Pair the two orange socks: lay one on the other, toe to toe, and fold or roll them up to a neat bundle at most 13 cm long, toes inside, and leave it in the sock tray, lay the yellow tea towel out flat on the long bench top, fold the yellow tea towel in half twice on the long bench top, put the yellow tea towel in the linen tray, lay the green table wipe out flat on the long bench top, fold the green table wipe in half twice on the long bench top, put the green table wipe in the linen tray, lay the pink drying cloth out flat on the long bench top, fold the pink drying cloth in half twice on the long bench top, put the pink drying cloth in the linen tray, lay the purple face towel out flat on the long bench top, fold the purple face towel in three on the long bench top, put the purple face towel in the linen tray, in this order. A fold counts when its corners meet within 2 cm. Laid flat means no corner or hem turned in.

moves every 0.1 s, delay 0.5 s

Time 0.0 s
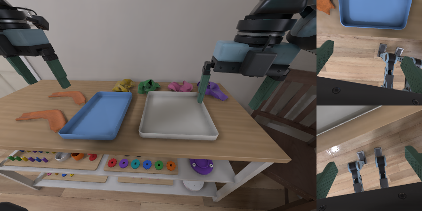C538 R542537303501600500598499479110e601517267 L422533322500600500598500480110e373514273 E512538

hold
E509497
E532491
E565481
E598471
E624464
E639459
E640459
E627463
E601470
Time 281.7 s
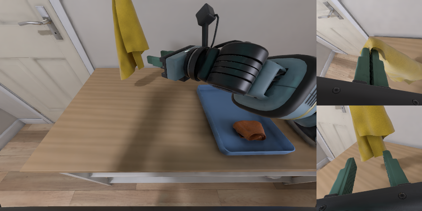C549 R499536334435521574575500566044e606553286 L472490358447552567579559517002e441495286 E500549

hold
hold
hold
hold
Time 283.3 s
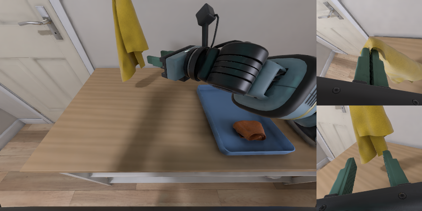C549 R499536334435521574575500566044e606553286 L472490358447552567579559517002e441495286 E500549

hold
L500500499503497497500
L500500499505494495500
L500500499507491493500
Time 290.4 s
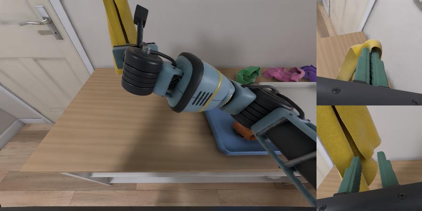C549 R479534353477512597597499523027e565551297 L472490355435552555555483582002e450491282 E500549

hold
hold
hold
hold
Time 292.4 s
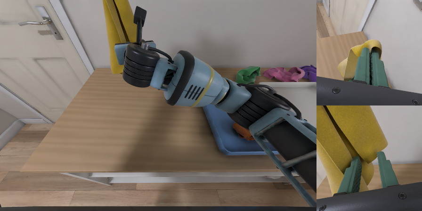C549 R478535358477512597597499523027e564552297 L472490355435552555555483582002e450491282 E500549

hold
hold
hold
hold
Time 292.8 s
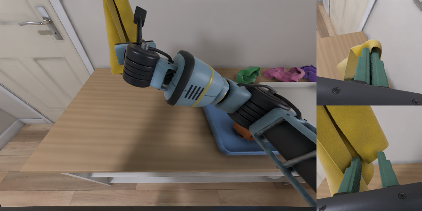C549 R478535358477512597597499523027e564552297 L472490355435552555555483582002e450491282 E500549

hold
hold
hold
hold
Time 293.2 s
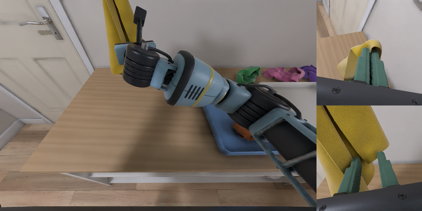C549 R478535358477512597597499523027e564552297 L472490355435552555555483582002e450491282 E500549

hold
hold
R501500495
R502499490500500500505
R502498487e503498501
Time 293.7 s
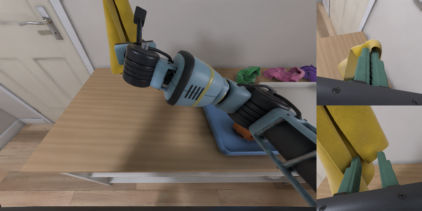C549 R478535358477512597597499523027e564552297 L472490355435552555555483582002e450491282 E500549

R501498488500500500509
R498499491
R496498495
R496499498
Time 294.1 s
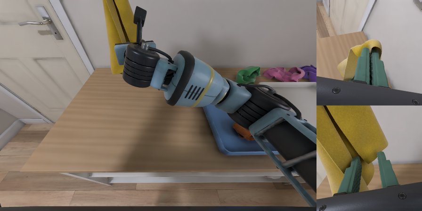C549 R479535357477512597597499523028e565552297 L472490355435553555555483582002e450491282 E500549

R497500501
R498502506
R498503511
R497503513
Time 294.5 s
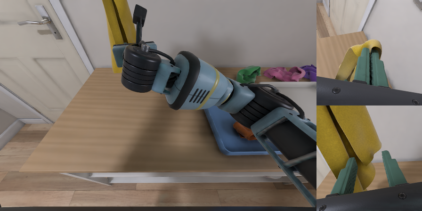C549 R478534352477512597597499523041e564551297 L472489355435552555555483582002e450490282 E500549

R497503513
R498502509
hold
hold
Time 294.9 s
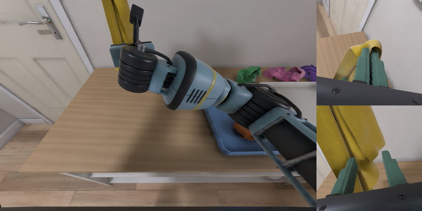C549 R477534354477512597597499523041e563551297 L472490355435552555555483582002e450490282 E500549

hold
hold
hold
hold
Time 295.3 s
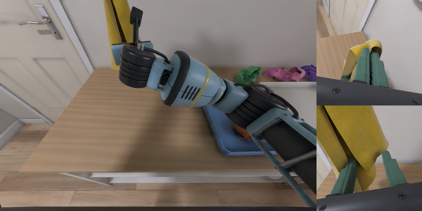C549 R476535358477512597597499523041e562552297 L472490355435552555555483582002e450490282 E500549

hold
hold
hold
hold
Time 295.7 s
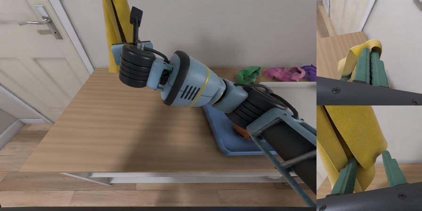C549 R476535358477512597597499523041e562552297 L472490355435552555555483582002e450490282 E500549

hold
hold
hold
hold
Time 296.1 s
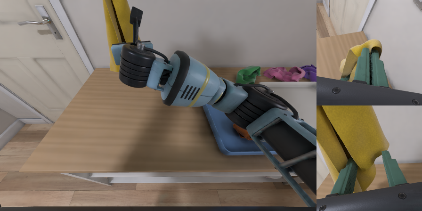C549 R476535358477512597597499523041e562552297 L472490355435552555555483582002e450490282 E500549

hold
hold
hold
hold
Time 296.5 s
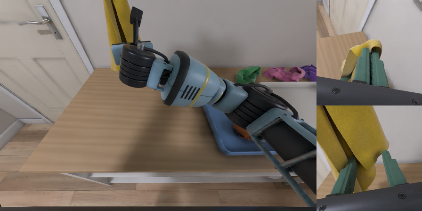C549 R476535358477512597597499523041e562552297 L472490355435552555555483582002e450490282 E500549

hold
hold
hold
hold
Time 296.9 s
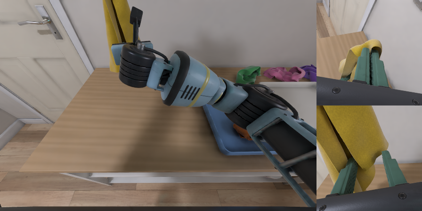C549 R476535358477512597597499523041e562552297 L472490355435552555555483582002e450490282 E500549

hold
hold
hold
hold
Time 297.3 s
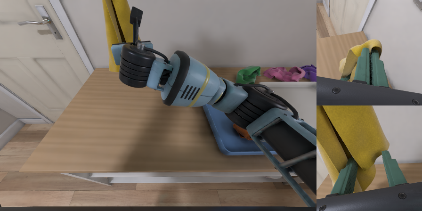C549 R476535358477512597597499523041e562552297 L472490355435552555555483582002e450490282 E500549

hold
hold
hold
hold
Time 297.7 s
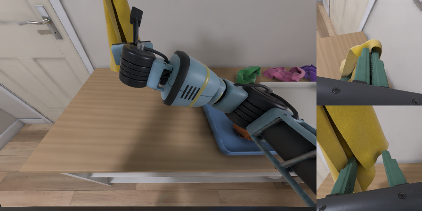C549 R476535358477512597597499523041e562552297 L472490355435552555555483582002e450490282 E500549

hold
hold
hold
hold
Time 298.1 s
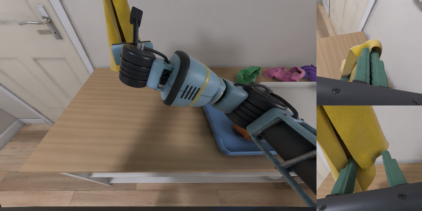C549 R476535358477512597597499523041e562552297 L472490355435552555555483582002e450490282 E500549

hold
hold
hold
R499500502
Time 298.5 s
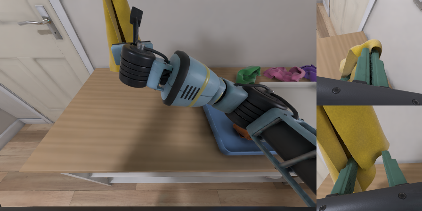C549 R476535358477512597597499523041e562552297 L472490355435552555555483582002e450490282 E500549

R499500504500500500489
R499500504e500496500
R500500503
R500500502
hold
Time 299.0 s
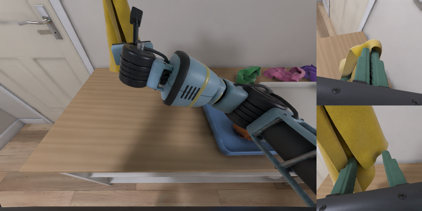C549 R476535359477512597597499523041e562552297 L472490355435552555555483582002e450490282 E500549

hold
R500500500500500500488
hold
hold
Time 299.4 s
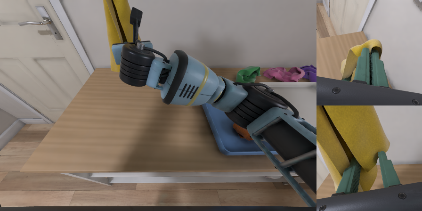C549 R476536360477512597597499523030e562551297 L472490355435552555555483582002e450491282 E500549

hold
hold
hold
hold
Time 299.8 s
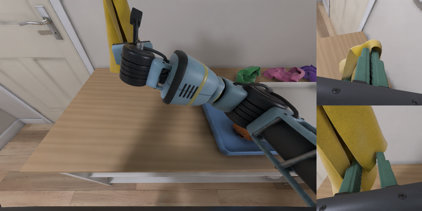C549 R476536360477512597597499523018e562551297 L472490355435552555555483582002e450491282 E500549

hold
hold
hold
hold
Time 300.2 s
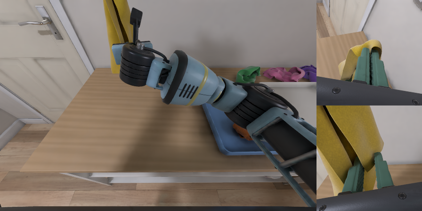C549 R476536360477512597597499523018e562551297 L472490355435552555555483582002e450491282 E500549

hold
hold
hold
hold
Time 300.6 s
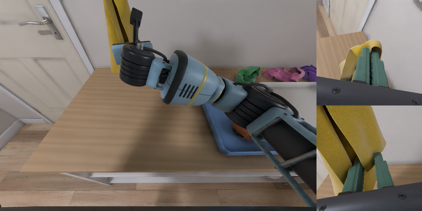C549 R476536360477512597597499523018e562551297 L472490355435552555555483582002e450491282 E500549

hold
hold
hold
hold
hold
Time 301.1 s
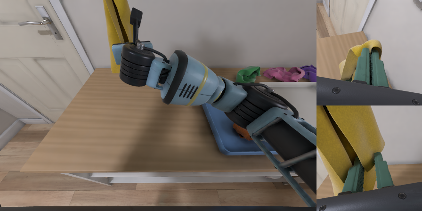C549 R476536360477512597597499523018e562551297 L472490355435552555555483582002e450491282 E500549

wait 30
R500499500500500500491
hold
R500500500
R500500500500500500497
hold
R500500500500500500507
hold
hold
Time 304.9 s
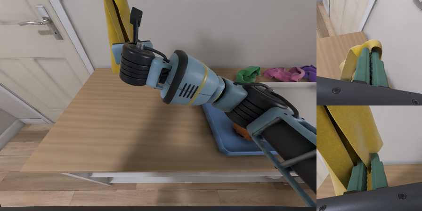C549 R476536360477512597597499523009e562551297 L472490355435552555555483582002e450491282 E500549

R500500500500500500495
hold
hold
hold
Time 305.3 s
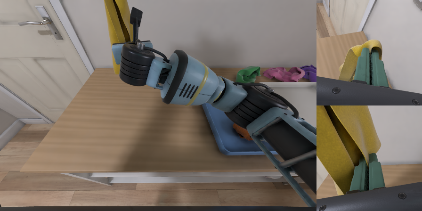C549 R476536360477512597597499523009e562551297 L472490355435552555555483582002e450491282 E500549

hold
hold
hold
hold
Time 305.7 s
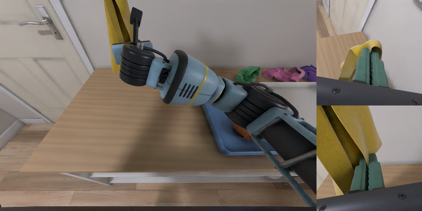C549 R476536360477512597597499523002e562551297 L472490355435552555555483582002e450491282 E500549

hold
hold
hold
hold
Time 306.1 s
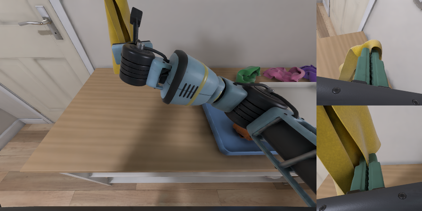C549 R476536360477512597597499523002e562551297 L472490355435552555555483582002e450491282 E500549

hold
hold
hold
hold
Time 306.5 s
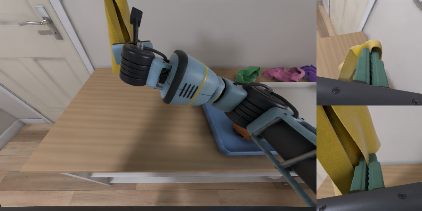C549 R476536360477512597597499523002e562551297 L472490355435552555555483582002e450491282 E500549

hold
hold
hold
hold
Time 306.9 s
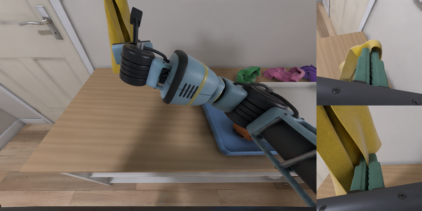C549 R476536360477512597597499523002e562551297 L472490355435552555555483582002e450491282 E500549

hold
hold
hold
hold
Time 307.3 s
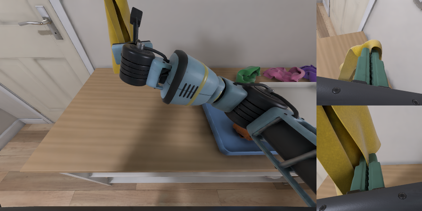C549 R476536360477512597597499523002e562551297 L472490355435552555555483582002e450491282 E500549

hold
hold
hold
hold
hold
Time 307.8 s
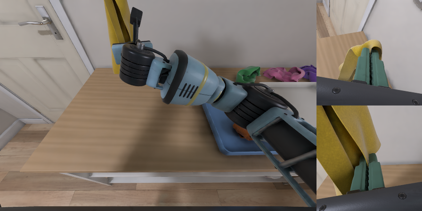C549 R476536360477512597597499523002e562551297 L472490355435552555555483582002e450491282 E500549

hold
hold
hold
hold
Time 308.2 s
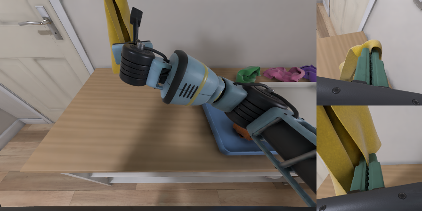C549 R476536360477512597597499523002e562551297 L472490355435552555555483582002e450491282 E500549

hold
hold
hold
hold
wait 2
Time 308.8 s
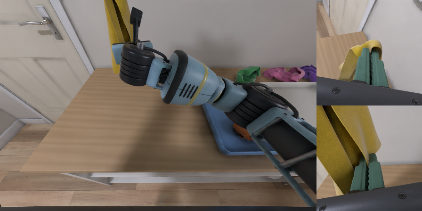C549 R476536360477512597597499523002e562551297 L472490355435552555555483582002e450491282 E500549

hold
hold
hold
hold
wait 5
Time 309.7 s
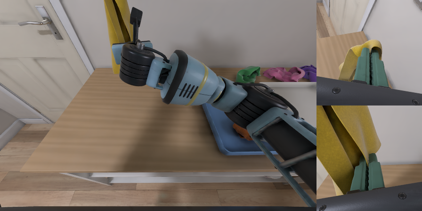C549 R476536360477512597597499523002e562551297 L472490355435552555555483582002e450491282 E500549

hold
hold
hold
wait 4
R503500501500499498500 L500500501499502502500
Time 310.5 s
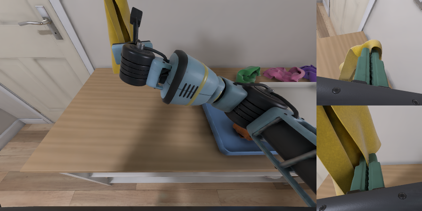C549 R476536360477512597597499523002e562551297 L472490355435552555555483582002e450491282 E500549

R507499503500498495500 L499499503498506505500
R511498505500498493500 L498499504497509508500
R513498506500497491500 L496498505497510509500
R514498506500497491500 L497498506497511510500
R515497506500497491500 L497499506496511510500
R513497505500497490500 L497499506496511510500
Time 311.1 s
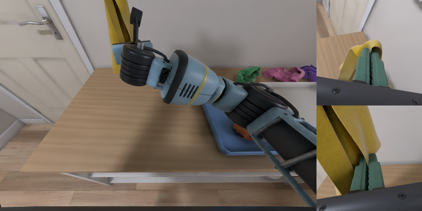C549 R477535361476513596597496524002e564550297 L472490356435551557559486580002e449490282 E500549

R513497506501497490500e516487500 L496499505497511510500
R513497506501497491500 L496499505497511510500
R513496506500496491500 L496500506496511510500e485496497
R513495505500496491500 L497500506496511510500
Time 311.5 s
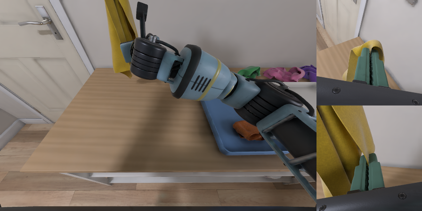C549 R483535363475515595595485528002e571547297 L471489358438545564570498571002e443490283 E500549

R514496505500497491500 L497500506497511510500
R513496505500497490500 L497501506496511510500
R513495506500497490500 L497501506496512510500
R512494505500497491500 L498502506497512510500
